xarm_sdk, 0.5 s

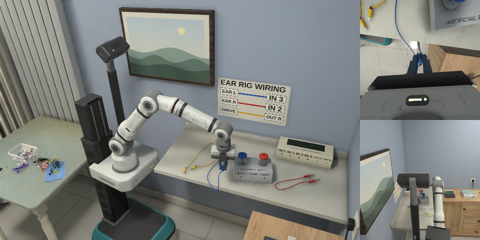R 659 99 151, -2 4 -100, 93 37 0, 13. Base. Camera 1162 -927 1144, -50 69 -53, 83 56 -6
arm.set_servo_cartesian([658.6, 98.6, 151.2, -179.9, -2.6, 111.9])
arm.set_gripper_position(99)
base.move(0.0, 0.0, 0.0)

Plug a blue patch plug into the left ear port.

arm.set_servo_cartesian([678.3, 82.5, 123.2, -179.9, -0.1, 114.9])
arm.set_gripper_position(0)
